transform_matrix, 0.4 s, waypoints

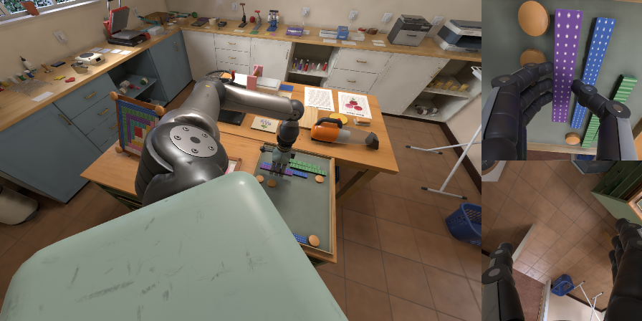R 391 -358 442, 0 0 -100, 0 100 0, 126, tips 0 -75 145, 23 74 147, 0 74 147, -23 74 147. L 447 407 67, -2 -3 -100, 70 72 -4, 21, tips 0 21 145, 23 -18 147, 0 -18 146, -23 -18 147. Base. Head 64 52. Camera 86 68 727, 27 55 -79, 90 -44 0
right matrix: -1.000 0.000 -0.003 0.391 0.000 1.000 0.001 -0.358 0.003 0.001 -1.000 0.442; gripper: 0.126; thumb: 0.000 -0.075 0.145; index: 0.023 0.074 0.147; middle: 0.000 0.074 0.147; ring: -0.023 0.074 0.147
left matrix: -0.717 0.697 -0.024 0.447 0.697 0.717 -0.026 0.407 -0.001 -0.035 -0.999 0.067; gripper: 0.021; thumb: 0.000 0.021 0.145; index: 0.023 -0.018 0.147; middle: 0.000 -0.018 0.146; ring: -0.023 -0.018 0.147
base: 0.000 0.000 0.000
head: 1.113 0.906

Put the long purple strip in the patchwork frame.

right matrix: -1.000 0.000 -0.001 0.390 0.000 1.000 0.001 -0.357 0.001 0.001 -1.000 0.443
left matrix: -0.727 0.680 -0.099 0.335 0.687 0.719 -0.108 0.491 -0.002 -0.146 -0.989 0.075; gripper: 0.006; thumb: 0.000 0.010 0.141; index: 0.023 -0.013 0.145; middle: 0.000 -0.013 0.145; ring: -0.023 -0.011 0.145
head: 1.112 0.906
